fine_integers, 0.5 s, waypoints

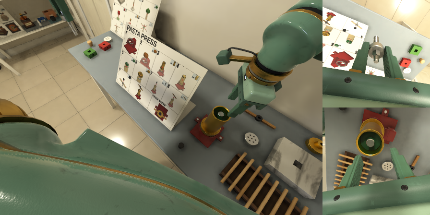R 395 -80 235, 0 1 -100, 99 15 0, 52. L 422 508 348, 0 0 -100, 18 98 0, 27. Base. Camera 130 29 549, 46 21 -86, 42 -91 0
39489,-8005,23472,-20469,-23798,-75,5165,42230,50760,34833,2814,31274,-1,2673,0,0,0

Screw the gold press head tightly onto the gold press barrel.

50453,-23614,17937,-17872,-25808,1,5165,42239,50729,34875,2811,31278,0,0,3,-26,2
